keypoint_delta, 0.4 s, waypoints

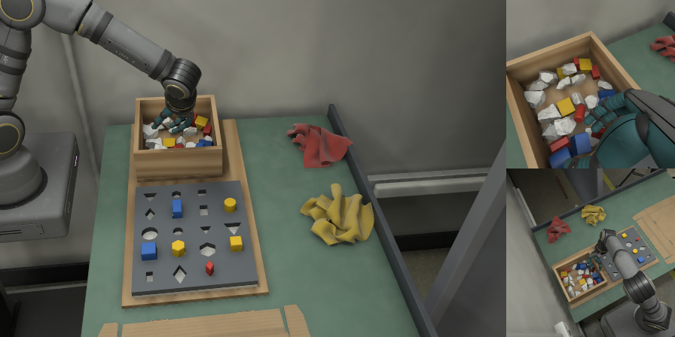R -173 733 941, -64 76 7, 64 49 59, 44, tips 13 11 104, 18 67 105, 4 68 106. Base. Camera 897, 3 67 74, 100 -5 0

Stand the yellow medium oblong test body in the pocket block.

R470497551565550452539519497t500500500i500500500m500500500
